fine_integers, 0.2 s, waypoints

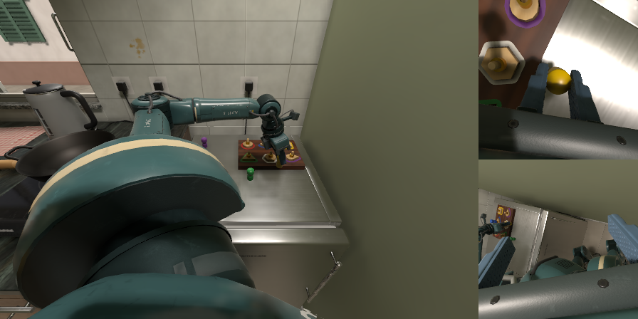R 187 -237 580, 60 31 -74, -2 -92 -40, 110. L 453 435 81, 33 -10 -94, -27 -96 0, 25. Base. Head 60 38. Camera 72 75 469, 39 68 -62, 87 -50 0
18710,-23710,57963,-26136,2071,-8663,11000,45323,43490,8073,30155,-4138,5331,2455,0,0,0,10477,6645

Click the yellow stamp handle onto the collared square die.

18716,-23710,57958,-26140,2071,-8658,11000,49495,47043,9144,30625,-1712,5496,0,-12,-13,0,10470,6645
